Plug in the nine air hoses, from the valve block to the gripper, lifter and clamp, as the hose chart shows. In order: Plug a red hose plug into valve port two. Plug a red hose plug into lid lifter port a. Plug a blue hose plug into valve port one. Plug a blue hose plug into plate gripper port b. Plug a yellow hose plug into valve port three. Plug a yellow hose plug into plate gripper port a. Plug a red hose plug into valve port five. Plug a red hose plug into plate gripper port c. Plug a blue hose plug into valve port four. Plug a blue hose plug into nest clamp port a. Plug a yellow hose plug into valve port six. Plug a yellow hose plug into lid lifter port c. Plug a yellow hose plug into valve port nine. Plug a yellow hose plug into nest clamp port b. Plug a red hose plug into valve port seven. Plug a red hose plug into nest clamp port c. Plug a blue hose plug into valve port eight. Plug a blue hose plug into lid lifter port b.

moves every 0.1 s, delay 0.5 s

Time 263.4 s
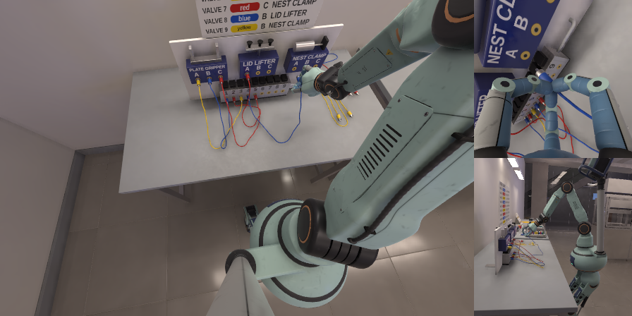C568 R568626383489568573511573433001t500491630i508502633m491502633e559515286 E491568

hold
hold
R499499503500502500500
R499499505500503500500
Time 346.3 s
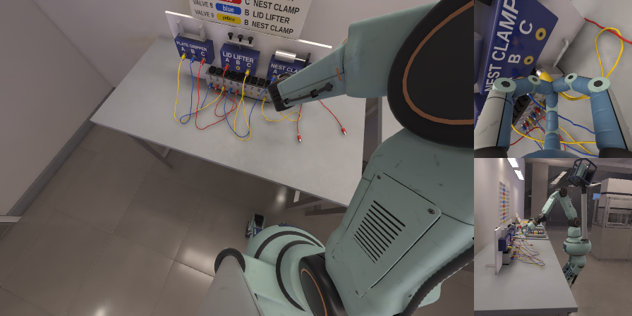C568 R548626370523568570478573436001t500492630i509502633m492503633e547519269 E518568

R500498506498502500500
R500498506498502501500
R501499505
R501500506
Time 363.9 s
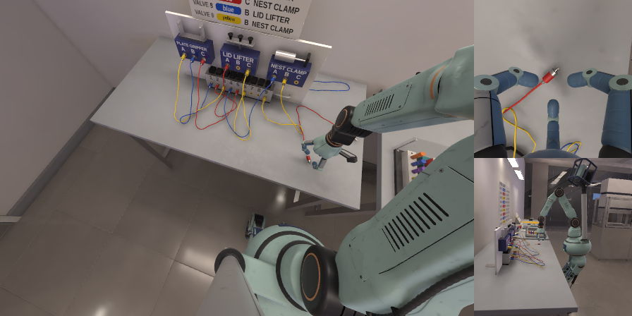C568 R582655309500600500407500464044t500470633i526515633m475515632e568518266 E518568

hold
hold
hold
hold
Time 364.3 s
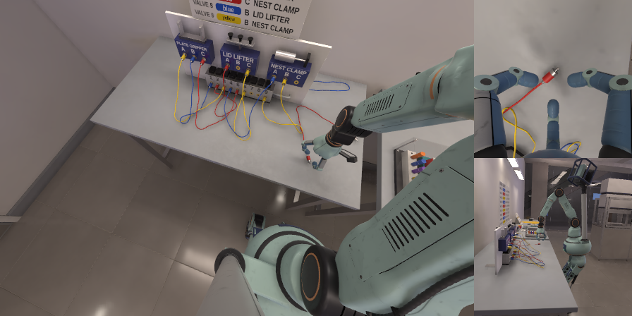C568 R582655309500600500407500464044t500470633i526515633m475515632e568518266 E518568

R500497503498499500500t500510500i491495500m508495500
R499495508495497501500
R499495512491495502500t500505500i496497500m504497500
R499495515489494502500t500502500i497498500m503498500
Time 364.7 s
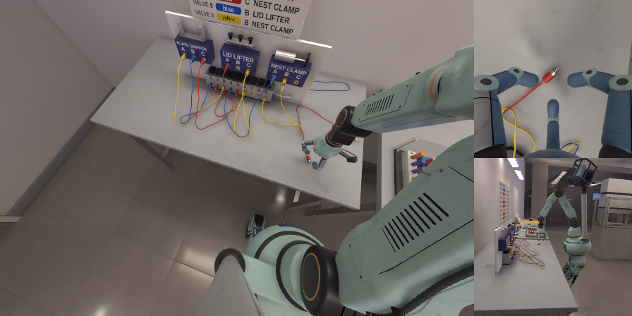C568 R582655309500600500407500464044t500470633i526515633m475515632e568518266 E518568

R498495518486493501500t500502500
R498494519483492501500t500499500i499500500m501500500
R499492519483492500500t500500499i496498498m504498498
R499490518483492500500t500499500i499500500m500499500
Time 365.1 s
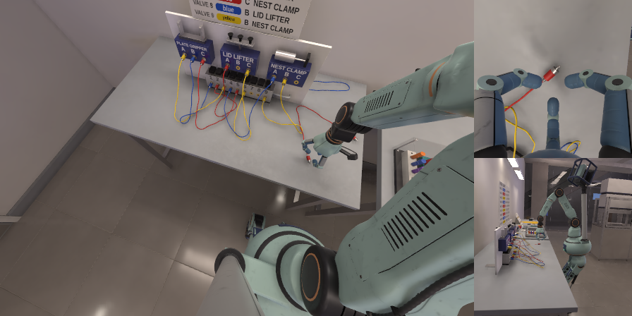C568 R581654311499600496407498462031t500477633i521512633m479512633e567519267 E518568

R499490515484493499500t500503499i497498498m503498499
R499493512485495498500t500505498i495497497m505497497
R499500506488496498500t500501501i501500501m499501501
R500506501491497499500t500499501
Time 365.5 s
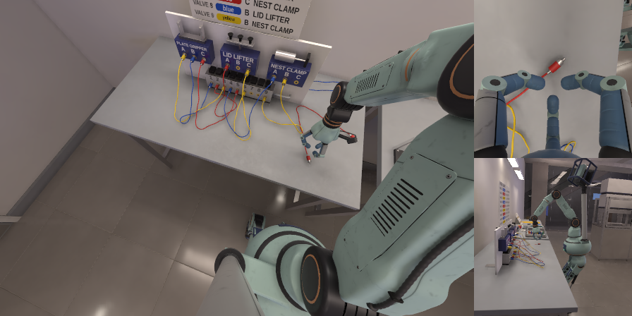C568 R581651317498597475412487454026t500479633i518510633m482511633e568526276 E518568

R500509497494498499500
R501510496497499500500
R500507497
R500502498499500500500
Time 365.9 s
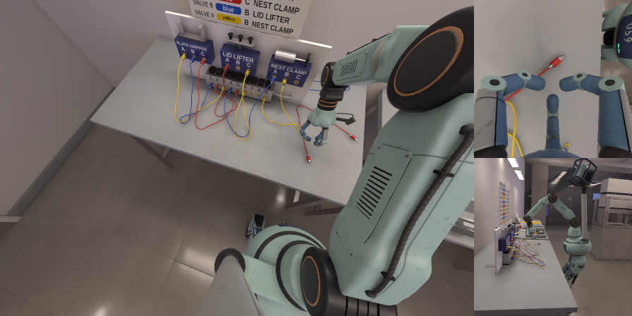C568 R580647323503588453417476450020t500481631i515509631m485509631e566536287 E518568

hold
R500500500
R500502499
R500509494
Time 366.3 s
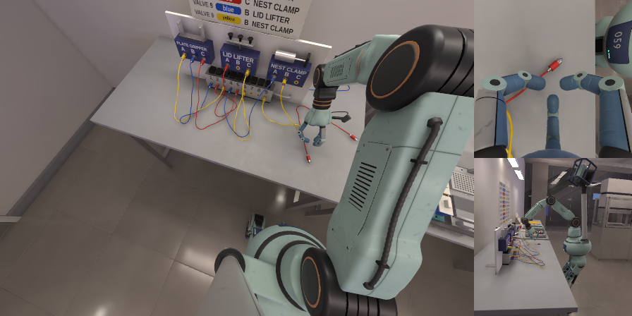C568 R580650322506583445418472450024t500480632i517510633m483510633e566542291 E518568

R500517488501499500500
R501521485
R501520485
R500516489
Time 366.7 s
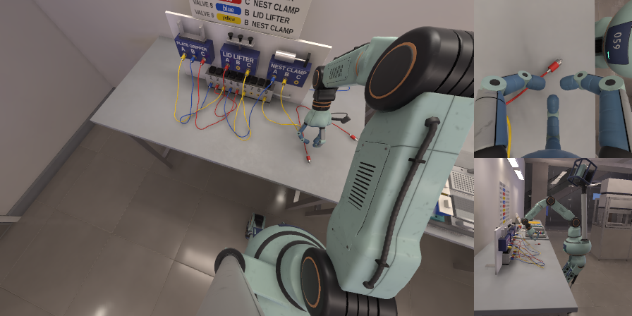C568 R580650322506583444418472450024t500480632i517510633m483510633e566542292 E518568

R500513493
R501509496500499500500
R501505498
R500502500
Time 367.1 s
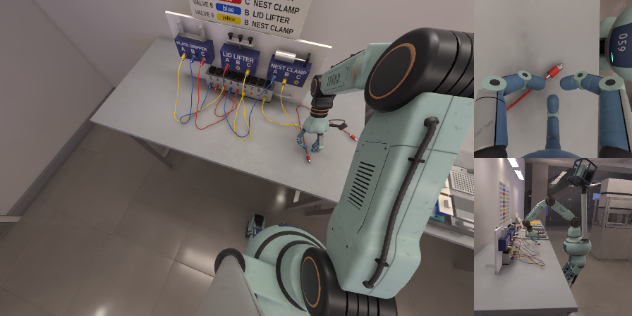C568 R581657317506583445419472449024t500480632i517510633m483510633e566543292 E518568

hold
hold
R500500500
hold
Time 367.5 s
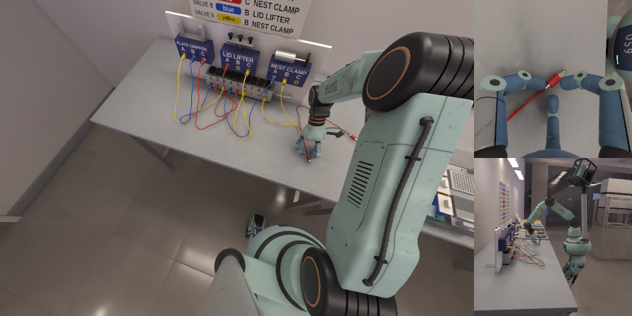C568 R581663314506583445419472449024t500480632i517510633m483510633e567544293 E518568

R500501499
R500503499
R500505500
R500507500
R500506500
R500504500t500505500i495497499m504497500
Ri495497500
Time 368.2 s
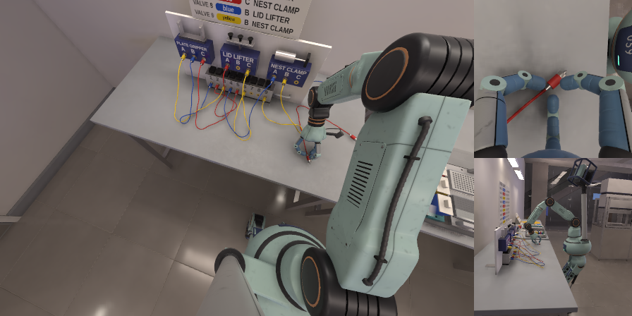C568 R581663314507583445419472449024t500480632i517510633m483510633e567545293 E518568

R499503499t500505501
R499502499t500504501i499500500m504497500
Rt500504500m504497500
Rt500504500m504497500
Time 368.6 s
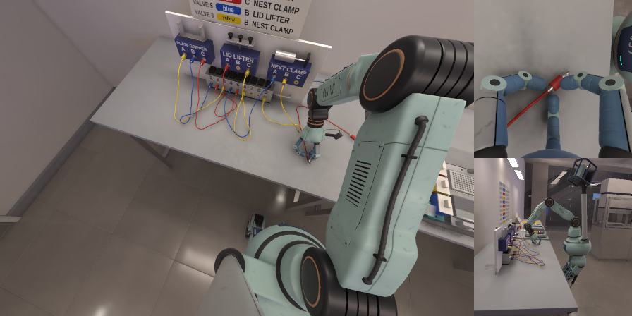C568 R581665314507583445419473449024t500480632i517510633m483511632e567546294 E518568

Rt500505500m504497500
Rt500500499m501499500
Rt500501498i496497498m503497497
Rt500502497i495496497m505497495
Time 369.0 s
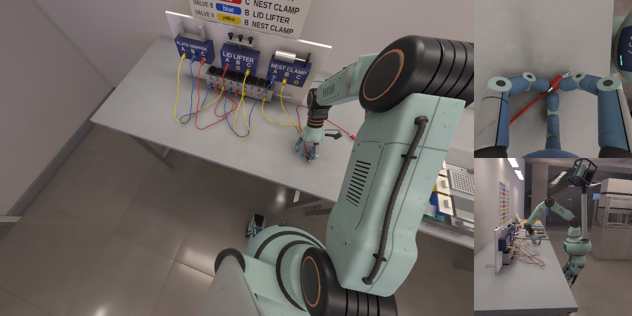C568 R581665314507583445419472449015t500486633i515509633m487508633e567546294 E518568

R501502499
Ri495498498
Ri496499499
R500503499
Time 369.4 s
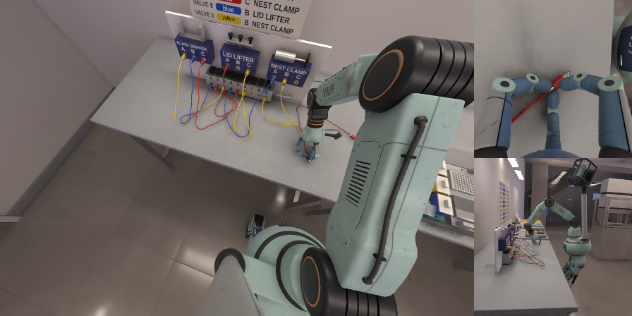C568 R581665314507583445419472449012t500489633i516510633m490507634e567546294 E518568

Ri497499500
R500502499m504496496
hold
hold
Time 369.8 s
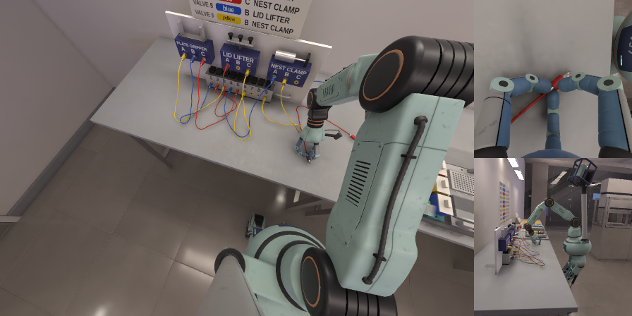C568 R581665314507583445419472449011t500489632i515508631m490506633e567546294 E518568

R500497500i498499500
R501493499m504497498
R501489499i497498499m504498498
R499486500t500503498i497498498m505497497
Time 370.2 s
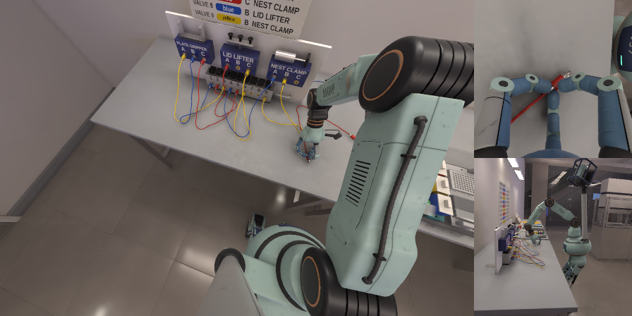C568 R581665314507583445419472449010t500489632i514508631m490506632e567546294 E518568

R494482502500497500500
R488479503500493499500t500505498i497498498m506496496
R478478505501488498500t500505497i496498498m507496495
R467479506502483498500t500506497i496497498m508495495
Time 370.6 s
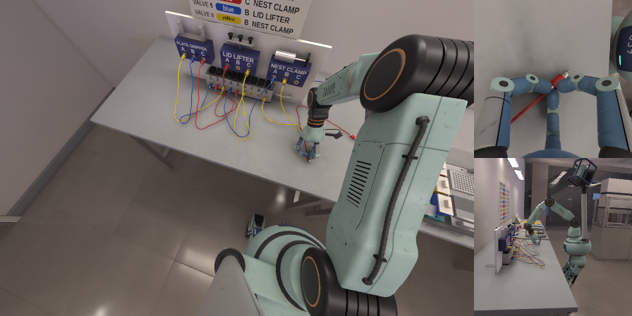C568 R581664314507583445419472449008t500489632i512507631m491505631e567545294 E518568

R459481507502477498500t500506496i496498498m508494494
R454483507502474498500
R453484507503472498500m508494494
R455485508504472498500
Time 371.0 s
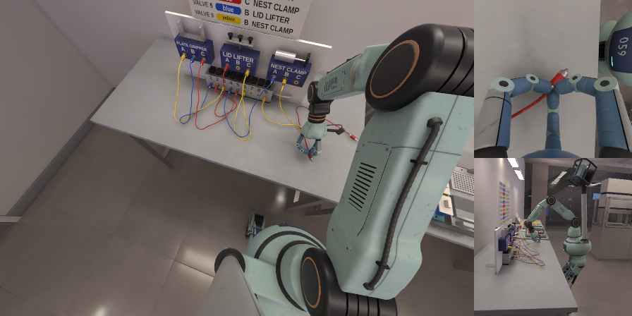C568 R578656314510583445421473444006t500489632i510506629m491505632e564540291 E518568

R457486509504472498500t500507496i497498499m509493493
R458487510503472497500
R458487511503472497500t500508495i496498498m510492492
R458487511503473498500t500509494i495497496m512491490
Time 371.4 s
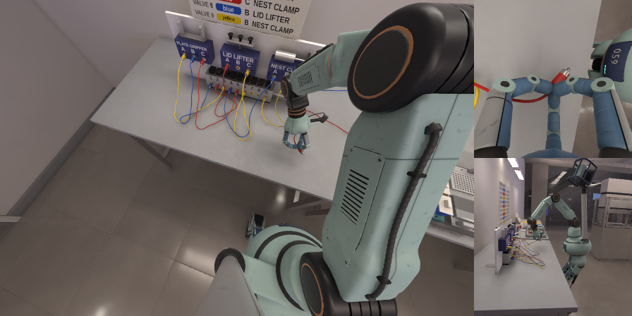C568 R562648317529584455443477421002t500491632i507504628m492506632e550533286 E518568

R460488511504473498500i494497496
R462490513504472498500t500509494
R467493517504472498500i494496496m512490490
R472496521504472498500
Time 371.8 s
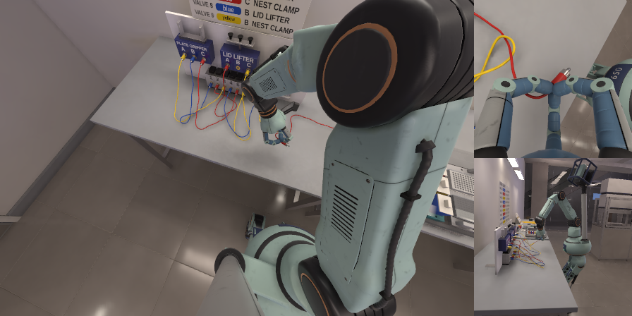C568 R543642322548584476481484403002t500491632i507504628m493506632e537528279 E518568

R474497522504472498500
R474498523504472497500
R477500524504472497500
R480502527504472497500
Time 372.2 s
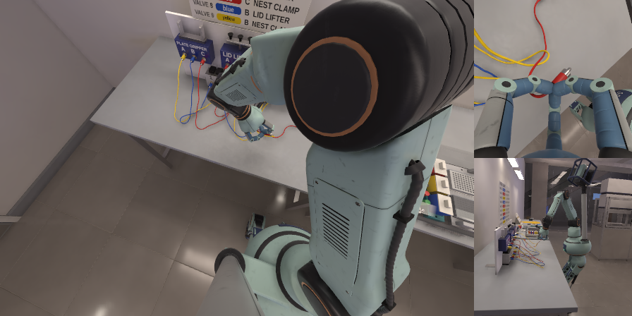C568 R526636328556583503522489403001t500492632i506504628m493507633e527526273 E518568

R487505529505472497500
R494507530505472498500
R498499524505473499500
R499490517506474499500
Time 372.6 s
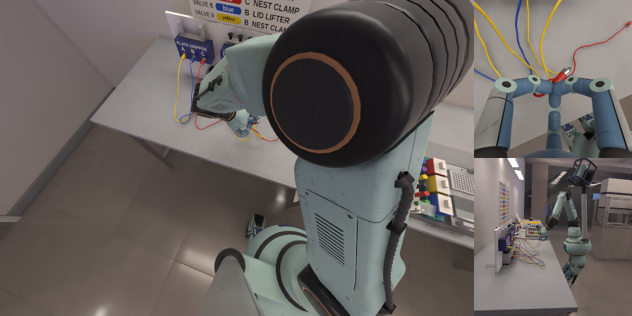C568 R513635338552580531559492420001t500492632i507503629m494507633e522526271 E518568

R501497510505476499500
R503513507503479498500
R507532516501483497500t500508495i495497497m510491491
R510543527499488498500t500509494i493497496m511490490
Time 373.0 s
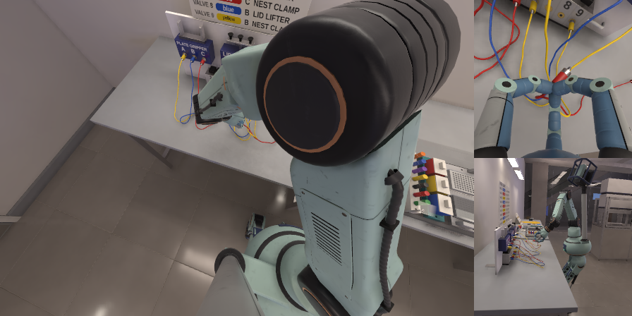C568 R507636352538575555587493451000t500492632i507503629m494507633e522526272 E518568

R512539534498492499500t500510494i493496495m512490489
R513529536499496500500
R513520534t500510493
R511514529501499500500
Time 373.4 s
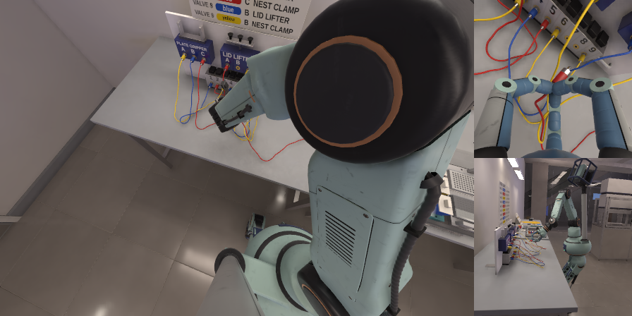C568 R506636358517570570598492484000t500492632i507503629m494507633e527524272 E518568

R509509521
R507506514t500509494i494497496m511490490
R504503508t500508495i495497497m510491492
Rt500507495i496498497m509491492
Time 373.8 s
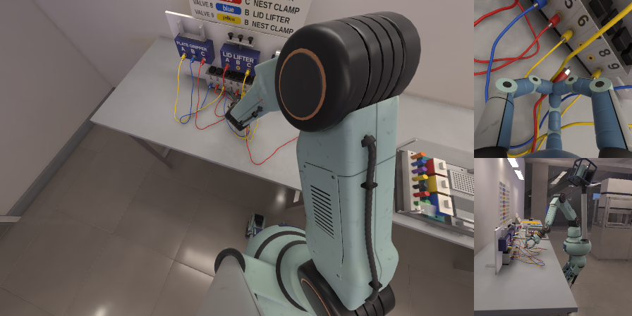C568 R510652371509571570599489498000t500492633i507504629m494507633e529536285 E518568

hold
Ri495497497m510491492
Rt500506497i498499499m507492494
R501500504498500503500m506493494
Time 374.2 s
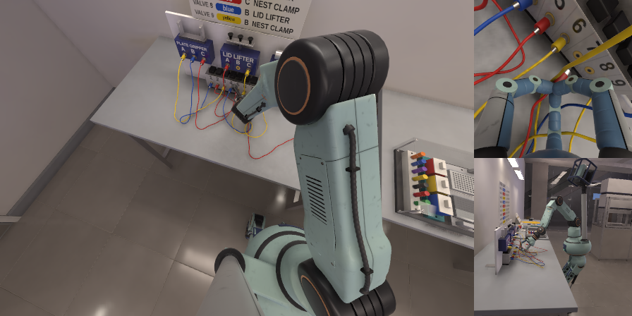C568 R514657381509570571599489498000t500492633i507504629m494507633e530542290 E518568

R502499507496500505500
R503499509495500506500m507493494
R502499509495500506500
R502499507497500504500
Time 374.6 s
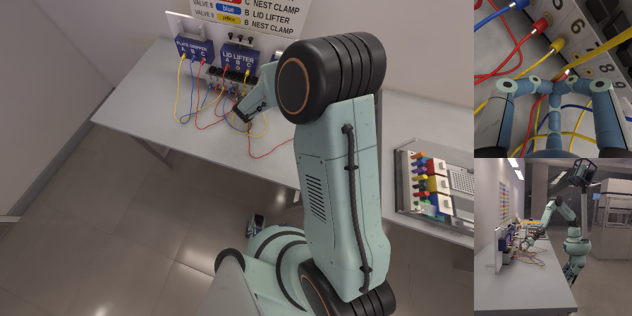C568 R515657381509570571599489498000t500492633i507504630m494507634e531543291 E518568

R502499506
R502500506
R502500506
R502500506
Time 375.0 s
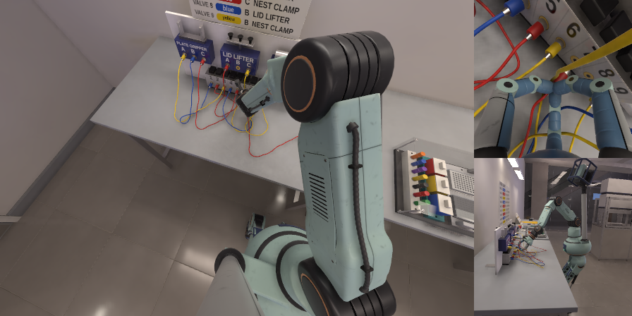C568 R515657384504575566600496499001t500493633i507504630m494507634e533543291 E518568

R502500507
R503500508t500506496i497498498m508492493
R504500510t500507495i496498497m509491492
R504500511t500508494i495497496m511491491
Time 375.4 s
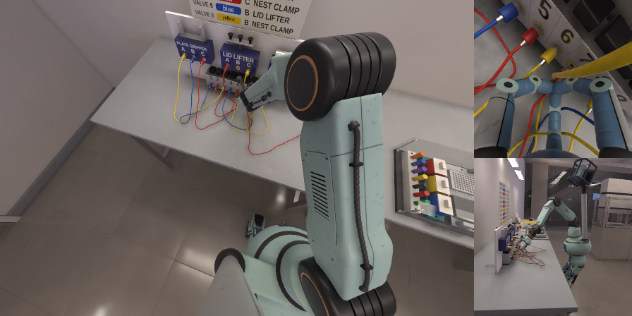C568 R516657387502576565600499499001t500493633i507504630m494507634e534544292 E518568

R505500512t500510494i494497496m512491490
R505501512t500511493i493496495m513490489
R504501510t500512492i492496494m515490487
R504501510m515490488
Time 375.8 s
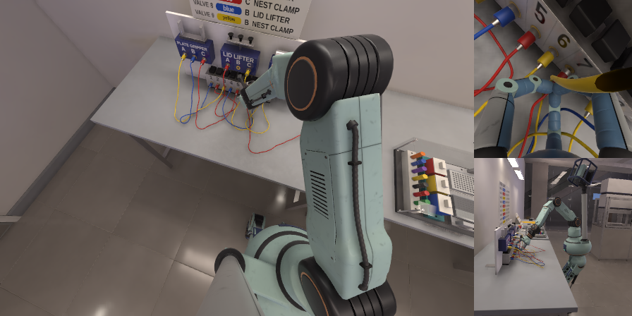C568 R517657389502576565600499499000t500492633i507504630m493507634e535545294 E518568

R504501509
R503501506
R501501502
R500501499
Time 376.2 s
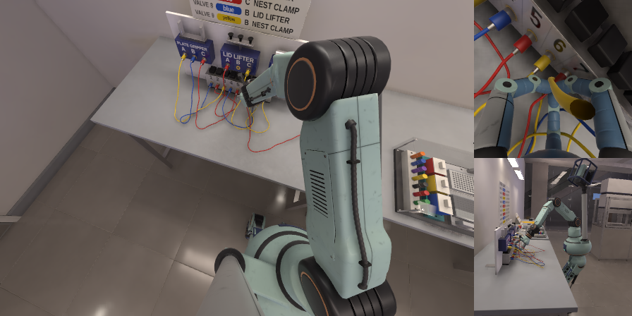C568 R517656391502576565600499499000t500492633i506503629m493506634e535545295 E518568

R500501497
R500501497
Rt500509493i493496495m512490489
Rt500508494i495497496m510491491
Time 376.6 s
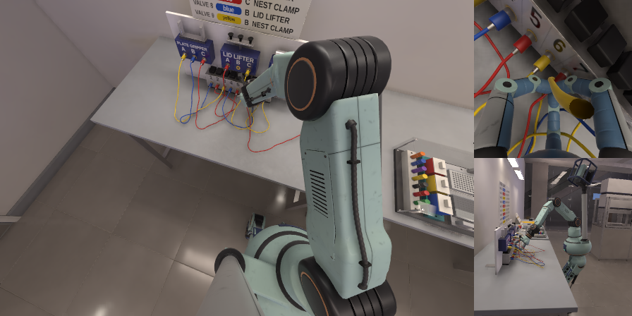C568 R517656390502576565600499499000t500492633i506503629m493506634e535545294 E518568

Rt500509494i493496496m511490490
Rt500509493i493496495m512490489
Rt500504495i497498497m506493492
Rt500494498i505503500m496499496
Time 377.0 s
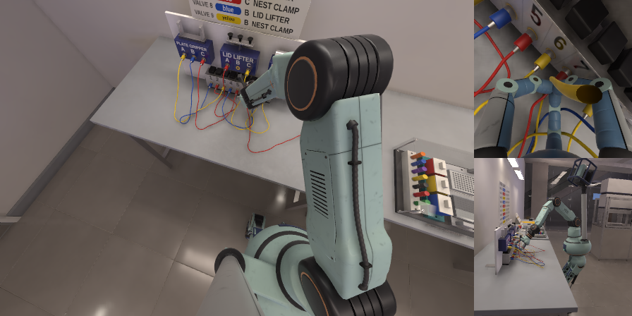C568 R517657389502576565600499499000t500493633i507504630m494507634e535545293 E518568

R500500500t500488500i510506502m489503498
Rt500487502m488504500
R500500500t500491501m490505502
Ri504503502m496502501
Rt500499499m498501501
hold
